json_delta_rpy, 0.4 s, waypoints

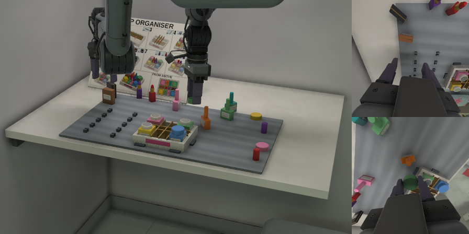R 296 -2 116, -8 4 -100, -99 -15 7, 40. L 477 284 133, 0 0 -100, -61 -79 0, 66. Base. Camera -1319 312 767, 90 -14 -40, -14 -99 3

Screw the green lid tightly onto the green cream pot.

{"right": {"position": {"x": -31.4, "y": 19.4, "z": -0.8}, "rotation": {"roll": -0.2, "pitch": -2.4, "yaw": 20.7}, "grip": 0.34}, "left": {"position": {"x": -0.2, "y": 0.3, "z": 0.0}}, "base": {"forward": 0.1, "left": 0.1, "turn_left": 0.0}}
